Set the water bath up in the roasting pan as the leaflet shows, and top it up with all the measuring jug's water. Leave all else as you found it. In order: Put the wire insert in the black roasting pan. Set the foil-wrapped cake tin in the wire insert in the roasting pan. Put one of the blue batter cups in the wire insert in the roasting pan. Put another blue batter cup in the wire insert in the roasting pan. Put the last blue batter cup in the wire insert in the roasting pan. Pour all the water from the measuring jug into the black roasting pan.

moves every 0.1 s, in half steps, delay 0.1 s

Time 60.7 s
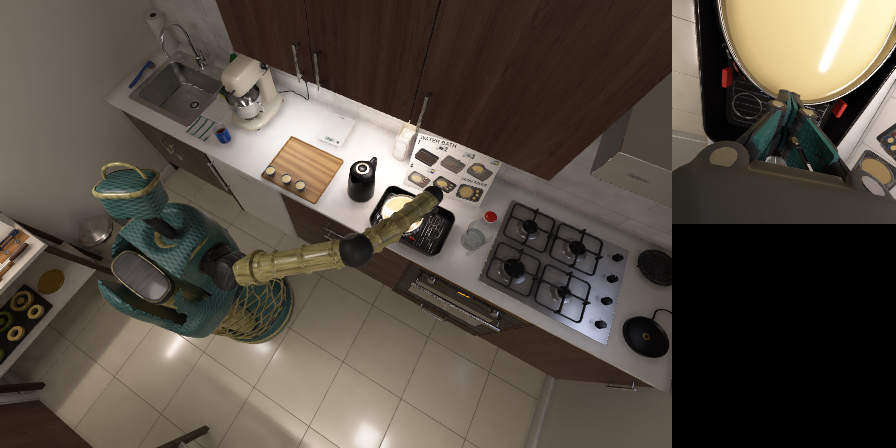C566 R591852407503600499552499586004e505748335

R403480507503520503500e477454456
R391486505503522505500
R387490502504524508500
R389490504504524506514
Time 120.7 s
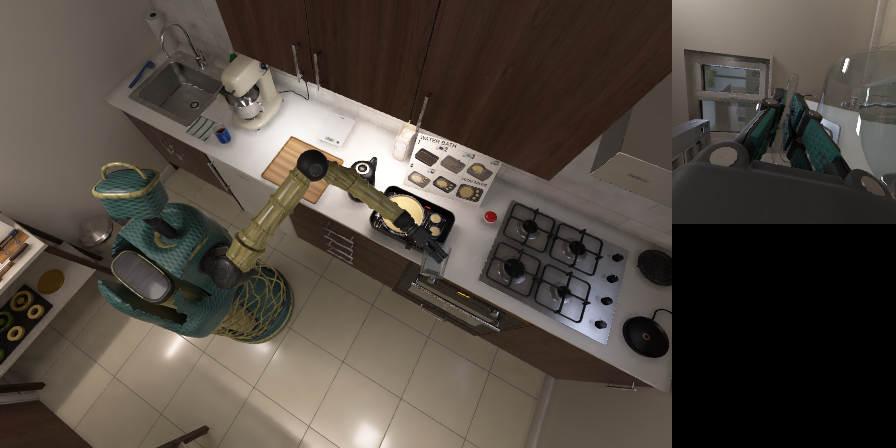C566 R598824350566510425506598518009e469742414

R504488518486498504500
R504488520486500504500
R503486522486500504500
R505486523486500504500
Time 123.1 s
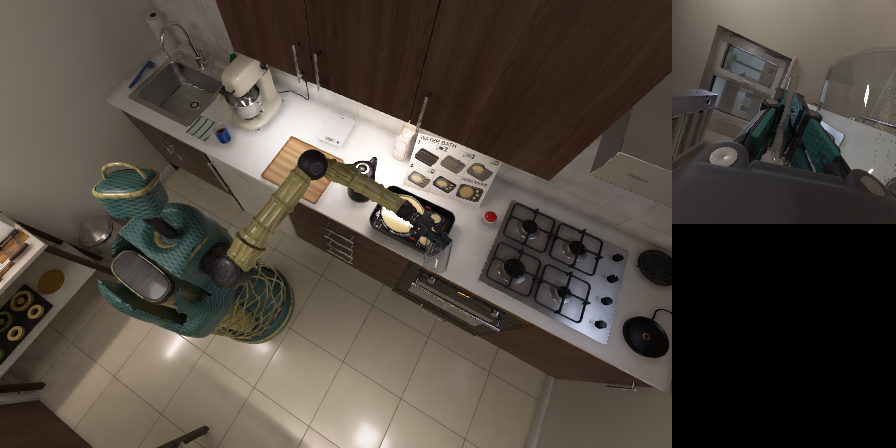C566 R602819361566495425497600491009e469748419

R486518459530500491500
R485520457533500490500
R484522454535500489500
R484522454535500489500
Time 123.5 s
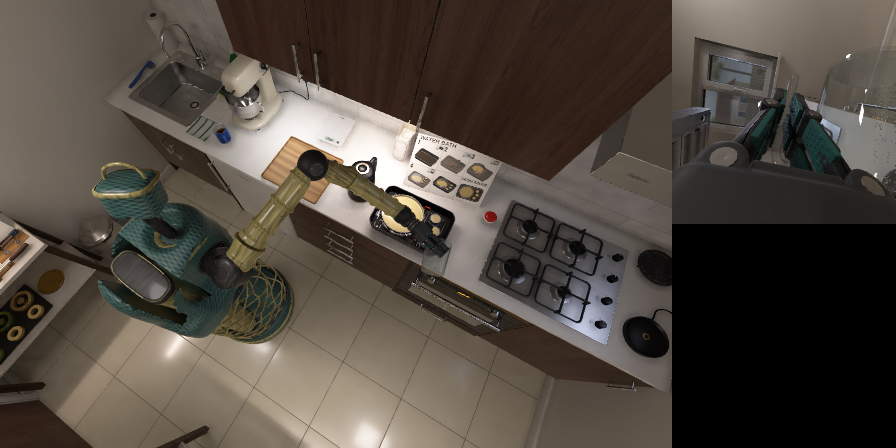C566 R599824352566507425505599514009e469742415

R484522454535500489500e505470472
R484522454535500489500e506470470
R484522454535500489500e505474474
R483522456533500490500e504476476
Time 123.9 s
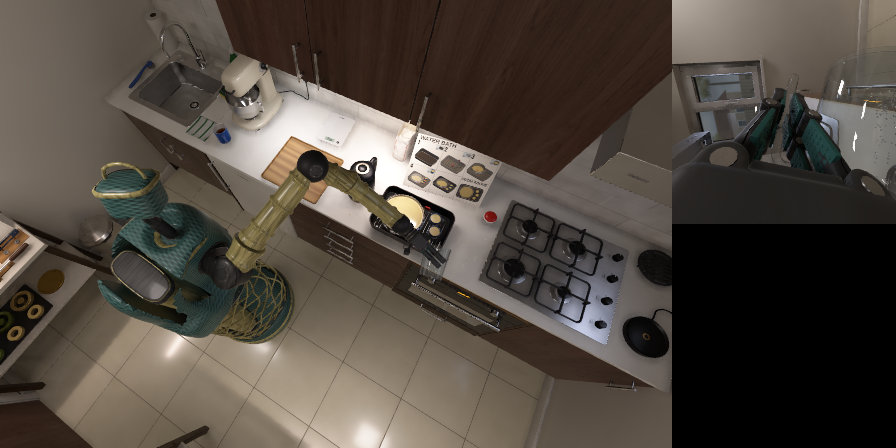C566 R596830342568521429513591540009e470737410

R484520459535500491500
R484520459535500489500
R486520459535500489500e512472460
R488520460535500489500e517464443
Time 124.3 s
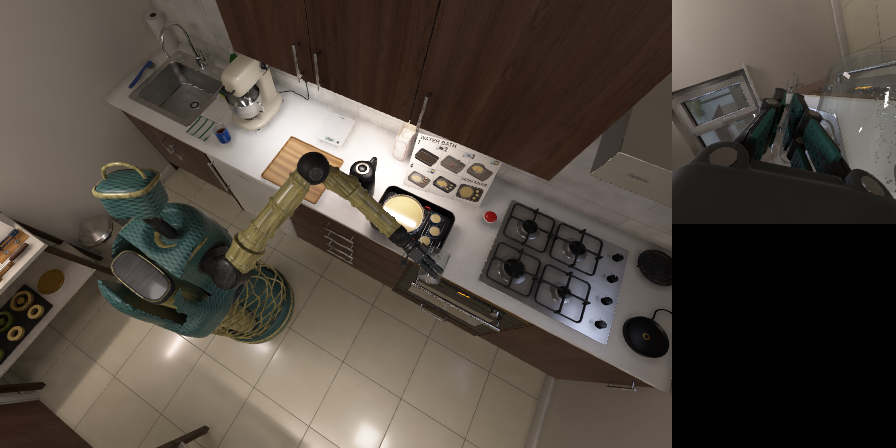C566 R593835334570533437521576562009e472732403

R492518461535502489500e522456423
R499516466534502488500
R511512474534502488500
R532510488531502489500
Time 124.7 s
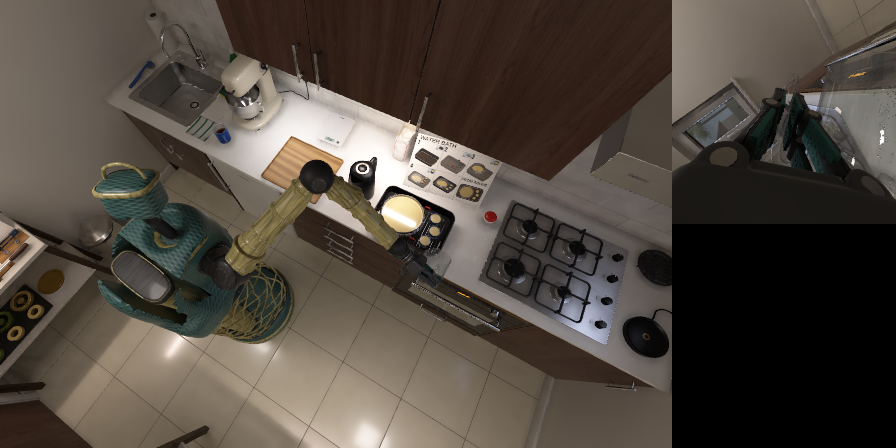C566 R592839327573540444527558577009e476725390

R554508497531504489500
R575504511529506489500
R585502523527506488500e537524460
R587500536525506489500e536534476
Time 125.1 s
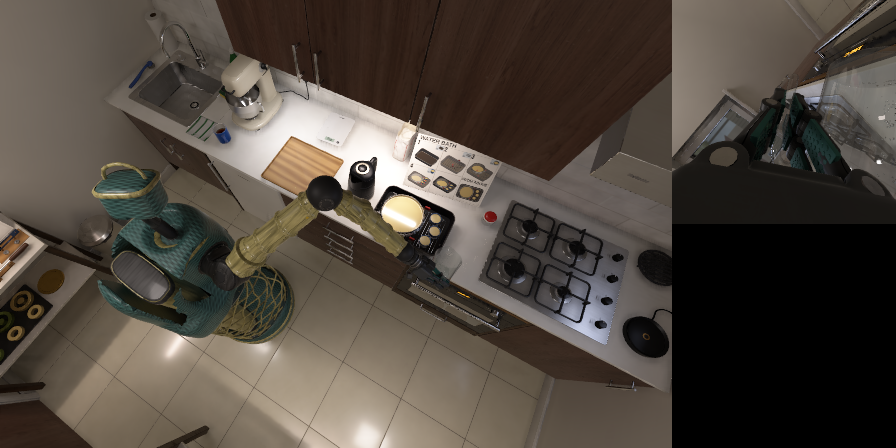C566 R605841326574547452535534587009e485725373

R584500545520504490500e533540490
R579500561520504492500e528544503
R571504571518504491500e528546505
R565506581515504492500e526546505
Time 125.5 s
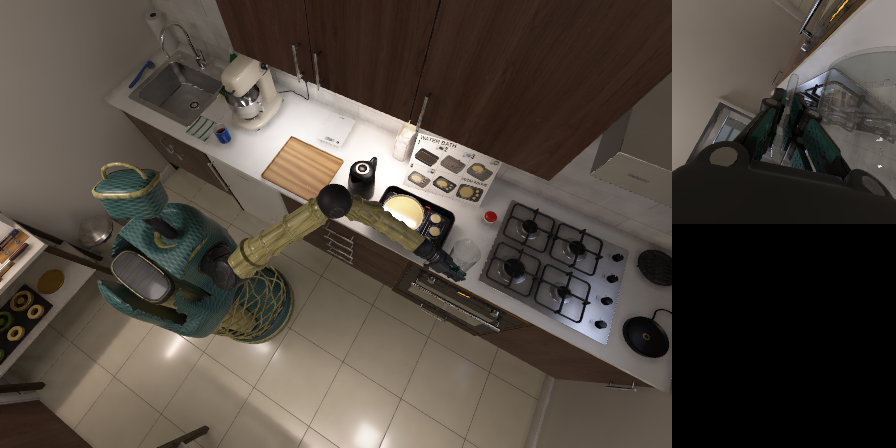C566 R624843336575549456541518589009e492735373

R563506583513502494500e528546499
R560508584513502494500e529550495
R555510580513502494500e528554497
R546518570513502494500e527556501
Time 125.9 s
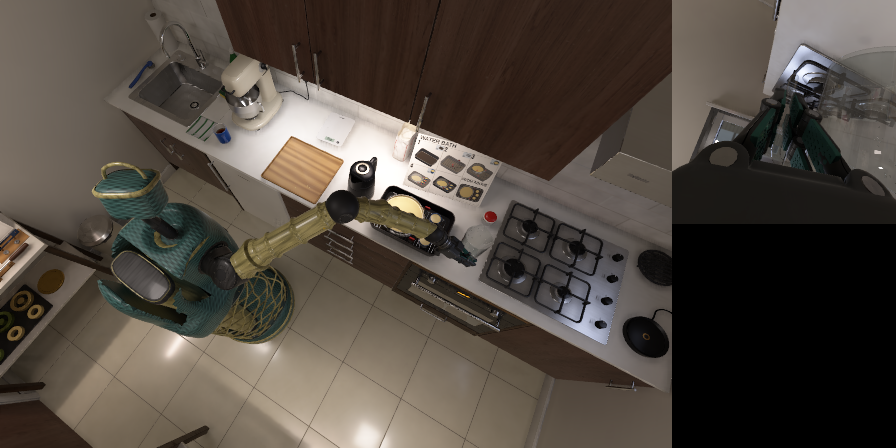C566 R638845353576550457545507589009e498746371

R537528559510500495500e525558506
R526538543506500496500
R514548526
R506552515503498499500
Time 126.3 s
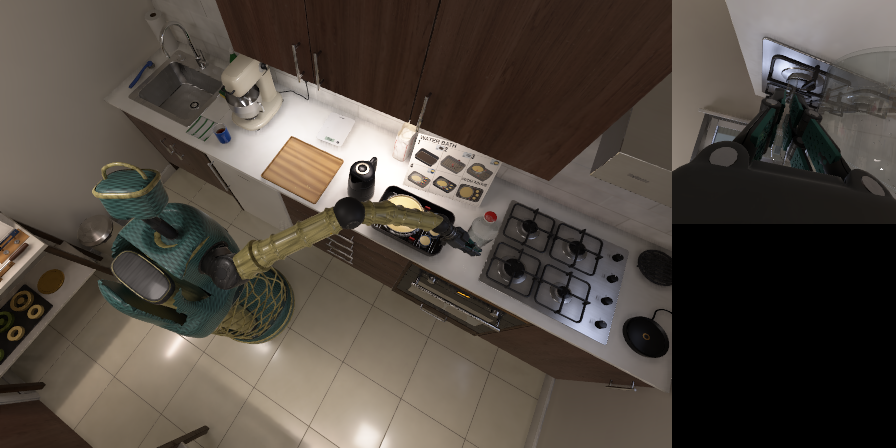C566 R646852364576550459547501588009e502759373

R501550509
R499542504
R496532501
R496520501
